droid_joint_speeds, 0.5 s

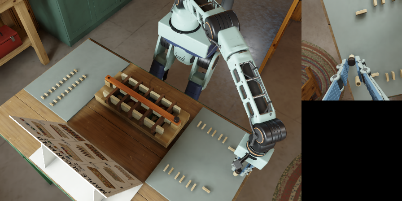R joints -47 67 12 44 -12 70 55, 458 531 63, 0 0 -100, 1 -100 0, 21. Torso joints 405. Base. Camera 935 483 999, -46 -34 -82, -61 79 1

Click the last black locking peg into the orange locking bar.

[0.00, -0.06, 0.00, -0.02, 0.01, 0.08, -0.01, 0.91, 0.000, 0.000, 0.000, 0.000]
